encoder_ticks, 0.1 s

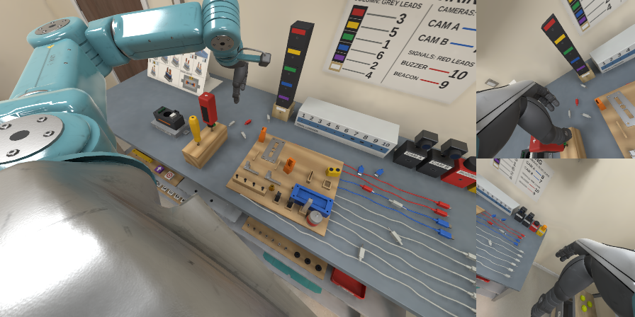R joints 109 93 -66 115 -88 91 -158, 370 -448 405, 0 0 -100, 100 0 0, 96, tips 15 -12 123, 21 106 124, 4 106 125. L joints 90 77 -77 124 58 -92 78, 442 394 264, -1 1 -100, -83 -56 0, 50, tips 15 -14 124, 21 -80 125, 4 -79 125. Torso joints 381. Base. Head 45 52. Camera 98 53 570, 43 43 -79, 71 -71 0
3291,3107,1292,3359,1043,3083,255,96,15,-12,123,21,106,124,4,106,125,3077,2927,1167,3463,2705,1004,2932,50,15,-14,124,21,-80,125,4,-79,125,381,0,0,2048,2560,2642

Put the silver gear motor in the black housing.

3291,3107,1292,3359,1043,3082,255,96,15,-12,123,21,106,124,4,106,125,3063,2871,1176,3499,2707,1021,2920,51,16,-14,124,21,-80,125,4,-79,125,381,0,0,2048,2560,2642
